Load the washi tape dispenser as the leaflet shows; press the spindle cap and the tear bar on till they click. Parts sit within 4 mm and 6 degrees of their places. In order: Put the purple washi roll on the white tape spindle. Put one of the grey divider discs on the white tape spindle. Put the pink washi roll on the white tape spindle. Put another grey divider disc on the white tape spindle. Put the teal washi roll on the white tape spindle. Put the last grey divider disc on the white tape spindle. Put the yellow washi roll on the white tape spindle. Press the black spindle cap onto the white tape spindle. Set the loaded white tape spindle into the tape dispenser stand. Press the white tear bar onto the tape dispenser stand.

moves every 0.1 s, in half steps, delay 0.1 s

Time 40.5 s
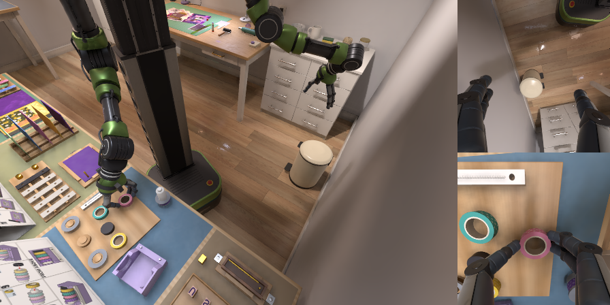C550 R406685351500600500557500582041t500471645i512529646m488531647e389594440 L613650469500600500442500582126t500575645i512426647m488426647e542575475

R504448500500502500500
R510438500
R518432501500504500500
R528432501
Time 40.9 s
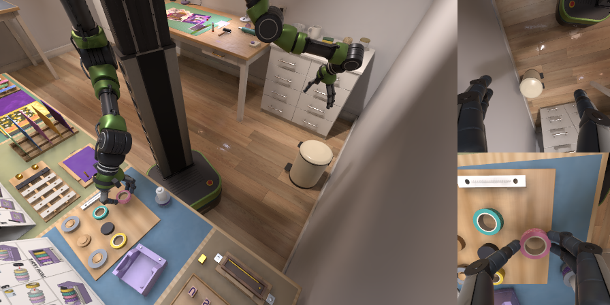C550 R407676351500600500557500582041t500471645i512529646m488531647e388594442 L613650469500600500442500582126t500575645i512426647m488426647e542575475

R538436502500504500500
R548444502500504500500
R558458503502504500500
R566470503502504498500
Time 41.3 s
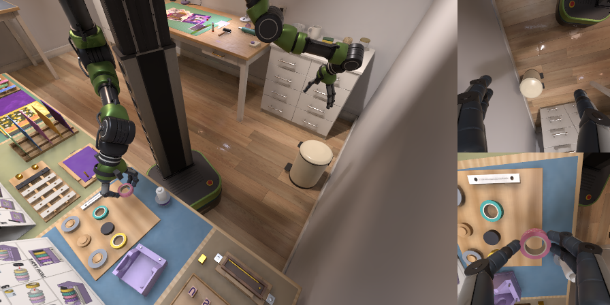C550 R414665351499600499559501581041t500471645i512529646m488531647e386593442 L613650469500600500442500582126t500575645i512426647m488426647e542575475

R572480503502504498500
R574486501500504498500
R572494503500504500500
R568498505
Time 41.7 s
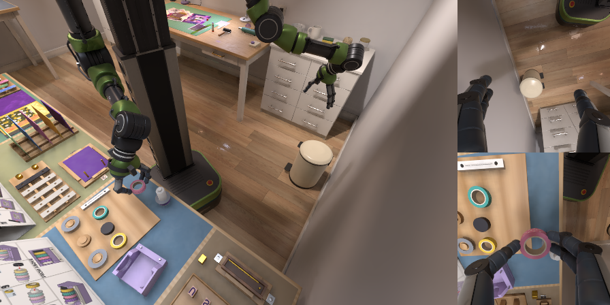C550 R426661352500600500561500579041t500471645i512529646m488531647e388594436 L613650469500600500442500582126t500575645i512426647m488426647e542575475

R558500505
R550502504
R536510502500502498500
R524518503
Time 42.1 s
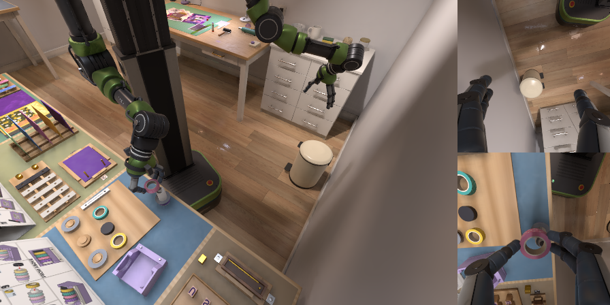C550 R437661352499600500562501578041t500471645i512529646m488531647e391595430 L613650469500600500442500582126t500575645i512426647m488426647e541575475

R514520501
R508520500
R502516500
R498512502
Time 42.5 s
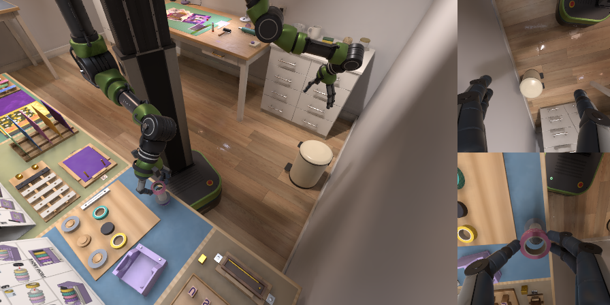C550 R441664353500600500563500578041t500471645i512529646m488531647e393595428 L613650469500600500442500582126t500575645i512426647m488426647e541575476

hold
hold
hold
hold
hold
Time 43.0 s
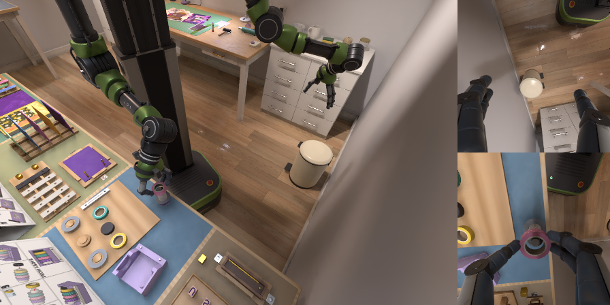C550 R442665353500600500563500578041t500471645i512529646m488531647e393595427 L613650469500600500442500582126t500575645i512426647m488426647e541575476

R498500502502500498500
R496500502
R496500502502500496500
R496502502
R496502504502500498500
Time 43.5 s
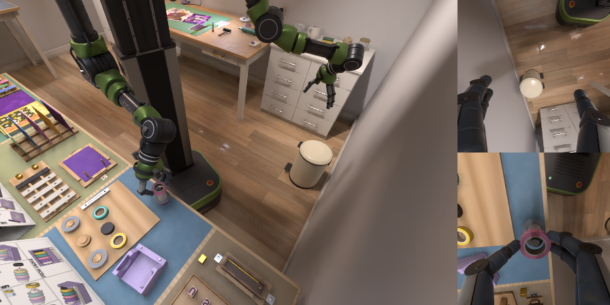C550 R441666353501600501563498578041t500471645i512529646m488531647e393595428 L613650469500600500442500582126t500575645i512426647m488426647e541575476

R496502502
R496504502
R496504500
R496504500
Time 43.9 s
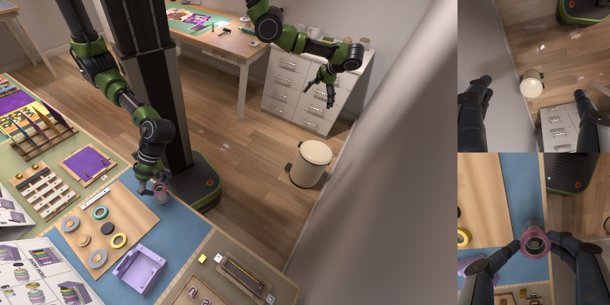C550 R441666353502600502563498578041t500471645i512529646m488531647e393595428 L613650469500600500442500582126t500575645i512426647m488426647e541575476

R496504500
R498504500
R498504500
R498506500
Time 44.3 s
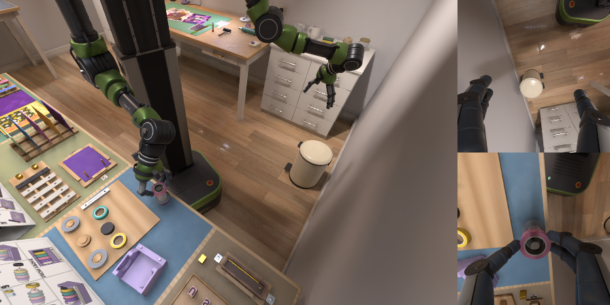C550 R441667353502600502563498578041t500471645i512529646m488531647e393595428 L613650469500600500442500582126t500575645i512426647m488426647e541575476

R498508500
R498510500
R498512500
R498514500
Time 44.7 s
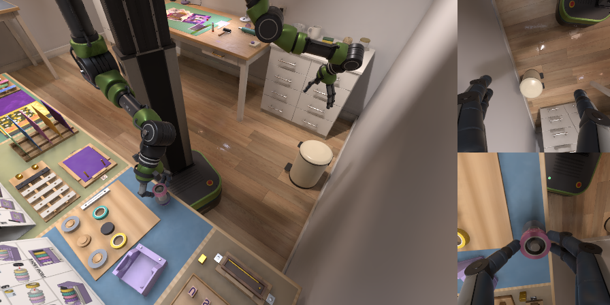C550 R441669353501600502563498578041t500471645i512529646m488531647e393595427 L613650469500600500442500582126t500575645i512426647m488426647e541575476

R498514500t500512498m500486497
R498512500
R498512500
R496512500
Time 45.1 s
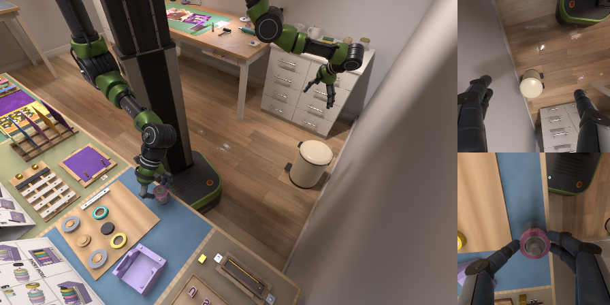C550 R441671353501600502563498578041t500471646i512528646m488531647e394595427 L613650469500600500442500582126t500575645i512426647m488426647e541575476

R496514500
R496514500
R498514502500500498500
R498514502
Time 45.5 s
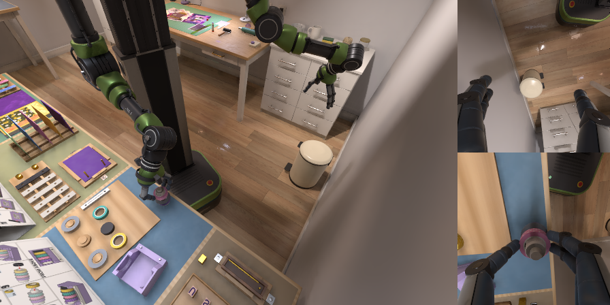C550 R441674353502600502563498578041t500471646i512528646m488531647e394595426 L613650469500600500442500582126t500575645i512426647m488426647e541575476

R498514500
R498514500
R496512500
R498512502
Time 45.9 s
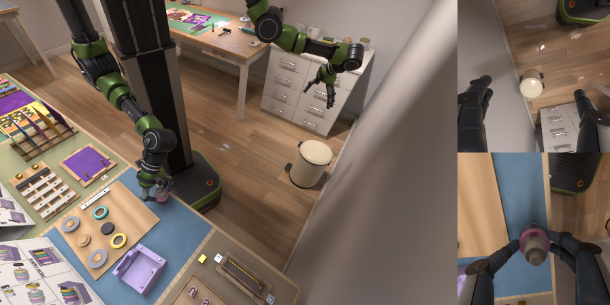C550 R441676353502600502563497578041t500471646i512528646m488530647e395595426 L613650469500600500442500582126t500575645i512426647m488426647e541575476

R498512500
R498510500
R496508500
R496506502
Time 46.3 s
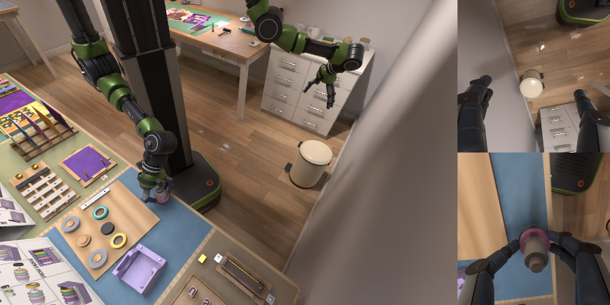C550 R441679353502600502563497578041t500471646i512528646m488530647e395595426 L613650469500600500442500582126t500575645i512426647m488426647e541575476

R498504502
R498502500
R498502500
R498502500
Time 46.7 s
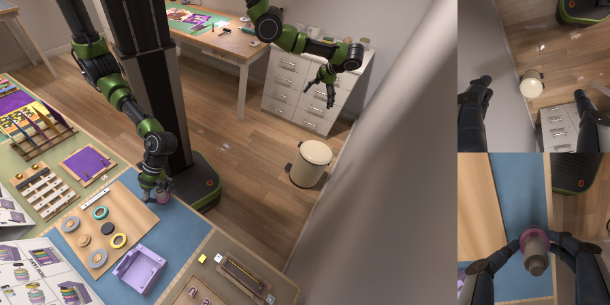C550 R441679353502600502563497578041t500471646i512528646m488530647e395595425 L613650469500600500442500582126t500575645i512426647m488426647e541575476

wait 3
Rt500507499i500496499m500493499
Rt500499500i500499500m500499500
Rt500498500i500502500m500502500
Rt500497500i500503500m500503500
Rt500497500i500504500m500504500
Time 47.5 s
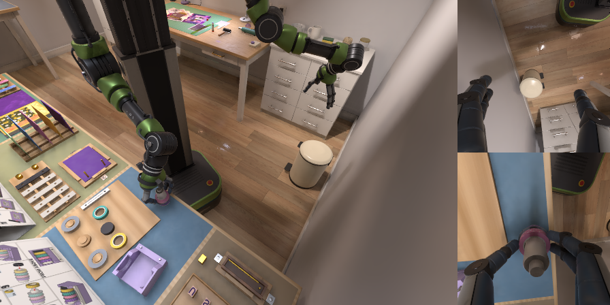C550 R441680353502600502563497578044t500469646i512529647m488532647e395595425 L613650469500600500442500582126t500575645i512426647m488426647e541575476

Rt500492500i500508500m500507500
Rt500489500i500511500m500509500
Rm500507500
Rt500496500
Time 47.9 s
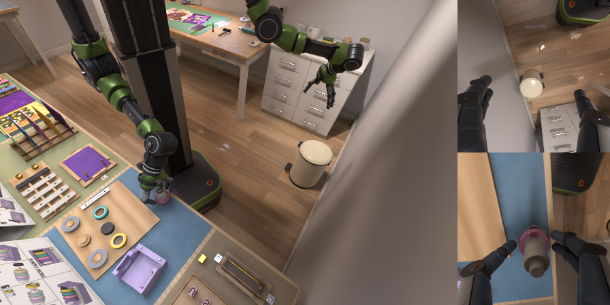C550 R441680353502600502563497578059t500461646i512537647m488538647e395595425 L613650469500600500442500582126t500575645i512426647m488426647e541575476

hold
R498496500
R498492500
R496480500
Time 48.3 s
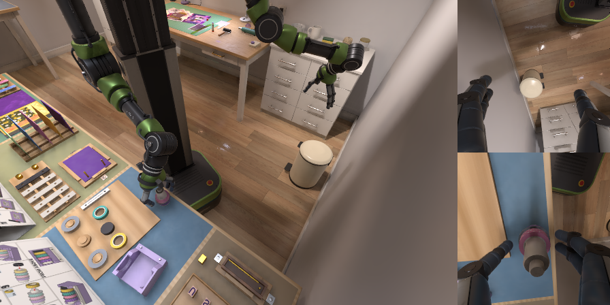C550 R441679353502600502563497578067t500457646i512542646m488542647e395595425 L613650469500600500442500582126t500575645i512426647m488426647e541575476

R496468500
R496452500
R496440502500502500500
R490432500500506500500
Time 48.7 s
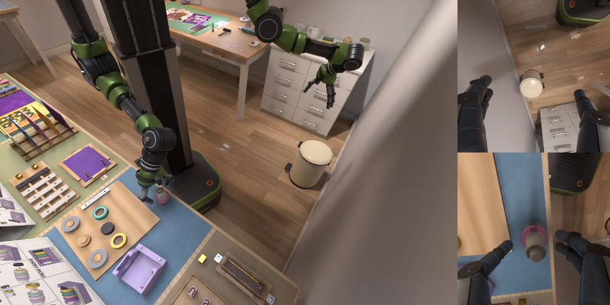C550 R441673353502600502563497578067t500457646i512542646m488542647e394595426 L613650469500600500442500582126t500575645i512426647m488426647e541575476

R480430495500508502500
R464442490500510502500
R445462485500510502500
R429482483500510500500
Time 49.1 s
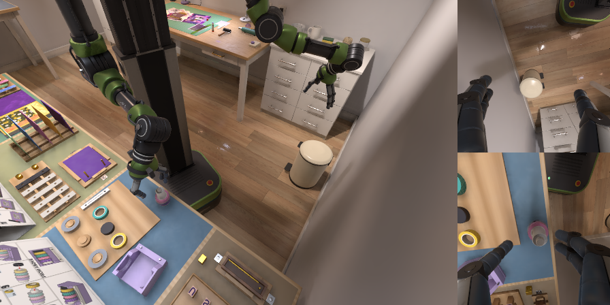C550 R437662352502600501566498575067t500457646i512542646m488542647e392595429 L613650469500600500442500582126t500575645i512426647m488426647e541575476

R419492478500512500500
R417498478500512500500
R421498478498514502500
R423500478498514502500
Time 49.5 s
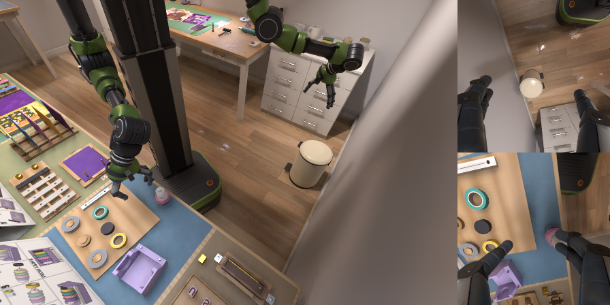C550 R424661348502600502571497570067t500457646i512542646m488542647e390595432 L613650469500600500442500582126t500575645i512426647m488426647e541575476

R423502476500514502500
R421508476500514502500
R421512474500514502500
R423516476498514502500
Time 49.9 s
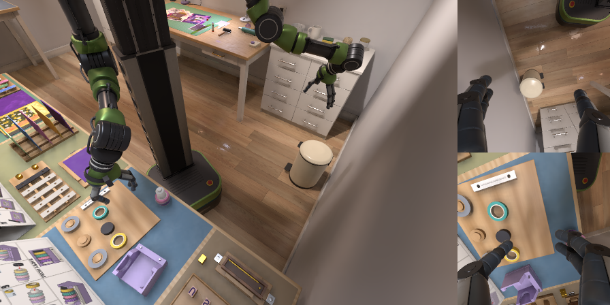C550 R411661344502600501577498563067t500457646i512542646m488542647e391595434 L613650469500600500442500582126t500575645i512426647m488426647e541575475

R425520476498514502500
R427522479498514502500
R425524476498514502500
R425522478500512502500
